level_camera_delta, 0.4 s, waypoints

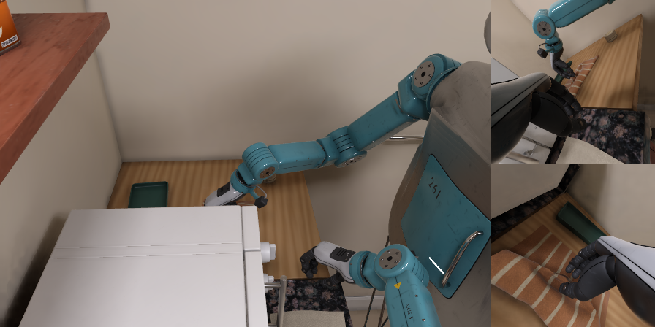R -57 751 727, 7 100 0, -100 7 4, 20, tips 15 29 125, 21 64 125, 4 65 126. L 160 704 535, -18 97 17, 72 25 -65, 18, tips 15 -31 125, 21 -63 126, 4 -63 125. Base. Camera 1704, 0 60 80, 100 0 0

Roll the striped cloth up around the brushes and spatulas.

R500507500500501500501t500500500i500500500m500500500 L500500500500500500501t500500500i500500500m500500500 B500500500
